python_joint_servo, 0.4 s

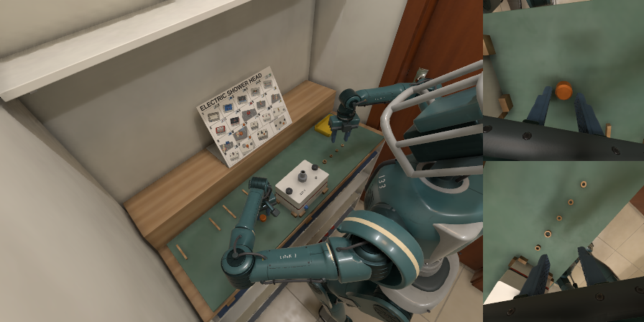R joints 89 60 -84 118 -88 95 98, 397 -246 171, 0 0 -100, -64 -76 0, 45. L joints 79 52 -94 108 -100 80 -142, 431 221 49, 0 0 -100, 33 95 0, 36. Torso joints 379. Base. Camera 48 534 936, 56 -38 -74, -66 -74 -13
right.servo_j([1.551, 1.051, -1.463, 2.058, -1.534, 1.653, 1.709])
right.gripper.move(0.045)
left.servo_j([1.376, 0.900, -1.640, 1.877, -1.753, 1.393, -2.477])
left.gripper.move(0.036)
torso.move(0.379)
base.move(0.000, 0.000, 0.000)

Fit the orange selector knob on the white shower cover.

right.servo_j([1.503, 1.143, -1.501, 2.049, -1.592, 1.593, 1.607])
left.servo_j([1.377, 0.900, -1.640, 1.878, -1.754, 1.394, -2.476])
